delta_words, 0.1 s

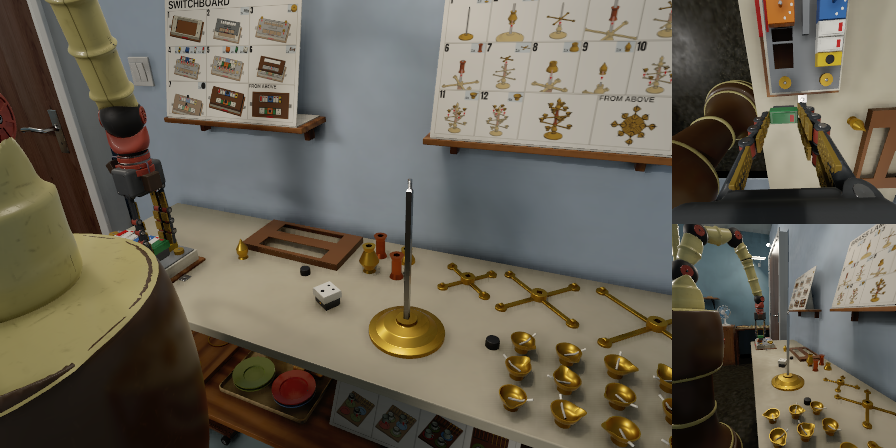R -430 459 884, 1 100 0, 47 0 88, 44. Base. Camera 593, -2 45 89, 100 5 0

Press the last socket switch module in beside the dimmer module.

R left 51 down 1 away 31 tipleft 1 close 9 B500500500
